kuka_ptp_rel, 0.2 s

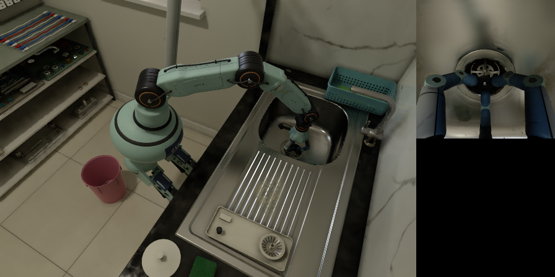R joints -27 60 66 -7 45 -29, 524 291 655, 0 0 -100, 50 87 0, 27, tips 0 -24 132, 18 11 132, -18 10 132. Torso joints 182. Base. Camera 548 -624 1714, -31 56 -77, 88 47 -1

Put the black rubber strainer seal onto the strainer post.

PTP_REL {A1 0.04, A2 0.68, A3 -0.37, A4 -0.03, A5 -0.30, A6 0.00}
GRIP(12.5)
